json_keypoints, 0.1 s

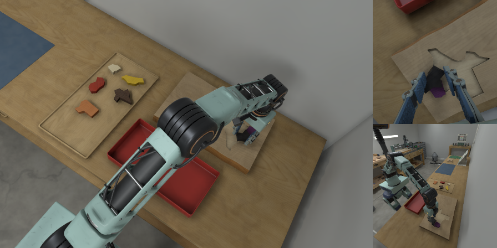R 633 -171 77, 0 0 -100, 21 98 0, 44. Base. Camera 54 -160 1015, 46 16 -87, 53 -84 12
{"arm": {"points": [632.8, -170.3, 197.5, 626.5, -201.9, 77.6, 639.7, -139.7, 77.3]}, "base": [0.0, 0.0, 0.000]}

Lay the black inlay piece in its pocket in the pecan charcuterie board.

{"arm": {"points": [631.8, -169.2, 195.5, 626.7, -196.4, 75.6, 637.6, -143.0, 75.4]}, "base": [-0.1, 0.0, 0.000]}
